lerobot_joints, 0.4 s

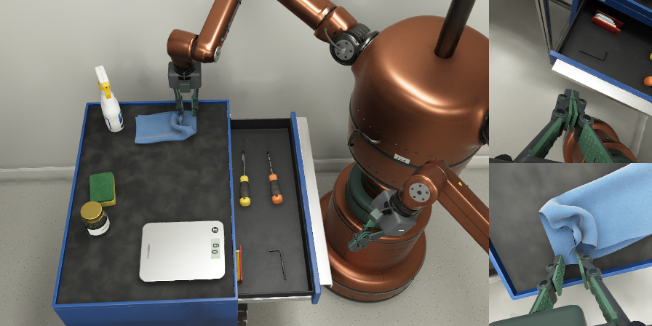R joints 25 111 -24 115 106 -76 -22, 464 -559 123, 1 -1 -100, 70 -71 1, 25. L joints 62 59 -39 144 73 -94 55, 514 115 163, 35 -25 -90, -57 -82 0, 0. Torso joints 300. Camera 1183 295 1369, -45 -38 -81, -67 74 2
{"right_j1.pos": 24.5, "right_j2.pos": 110.8, "right_j3.pos": -23.5, "right_j4.pos": 114.8, "right_j5.pos": 105.9, "right_j6.pos": -75.8, "right_j7.pos": -21.9, "right_grip.pos": 18, "left_j1.pos": 62.3, "left_j2.pos": 59.4, "left_j3.pos": -38.8, "left_j4.pos": 143.9, "left_j5.pos": 72.6, "left_j6.pos": -93.9, "left_j7.pos": 54.5, "left_grip.pos": 0, "t1.pos": 300.2}

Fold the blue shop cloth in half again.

{"right_j1.pos": 24.0, "right_j2.pos": 111.8, "right_j3.pos": -24.0, "right_j4.pos": 115.9, "right_j5.pos": 106.3, "right_j6.pos": -74.4, "right_j7.pos": -21.5, "right_grip.pos": 12, "left_j1.pos": 62.3, "left_j2.pos": 59.4, "left_j3.pos": -38.8, "left_j4.pos": 143.8, "left_j5.pos": 72.6, "left_j6.pos": -93.9, "left_j7.pos": 54.5, "left_grip.pos": 0, "t1.pos": 300.0}
